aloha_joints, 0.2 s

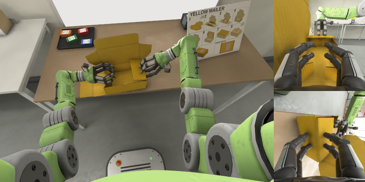R joints 14 9 62 23 102 -133 -47, 563 -114 834, -3 80 -59, -2 59 81, 39, tips 19 -36 151, 18 19 149, -18 19 149, -18 -32 151. L joints 14 19 30 29 131 -126 31, 571 65 835, 4 -100 -3, -100 -4 -2, 26, tips 19 21 147, 18 -21 147, -18 -22 147, -18 23 147. Torso joints 599. Base. Camera 98 -10 1429, 49 -7 -87, -13 -99 0
[0.242, 0.334, 0.516, 0.505, 2.282, -2.205, 0.535, 0.20, 0.019, 0.021, 0.147, 0.018, -0.021, 0.147, -0.018, -0.022, 0.147, -0.018, 0.023, 0.147, 0.236, 0.154, 1.083, 0.408, 1.787, -2.323, -0.816, 0.31, 0.019, -0.036, 0.151, 0.018, 0.019, 0.149, -0.018, 0.019, 0.149, -0.018, -0.032, 0.151, 0.599, 0.000, 0.000, 0.000]

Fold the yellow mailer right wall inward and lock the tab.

[0.241, 0.348, 0.490, 0.486, 2.292, -2.208, 0.517, 0.20, 0.019, 0.021, 0.147, 0.018, -0.021, 0.147, -0.018, -0.022, 0.147, -0.018, 0.024, 0.148, 0.233, 0.159, 1.062, 0.410, 1.783, -2.308, -0.836, 0.39, 0.019, -0.037, 0.148, 0.018, 0.030, 0.147, -0.018, 0.030, 0.147, -0.018, -0.030, 0.147, 0.598, 0.000, 0.000, 0.000]
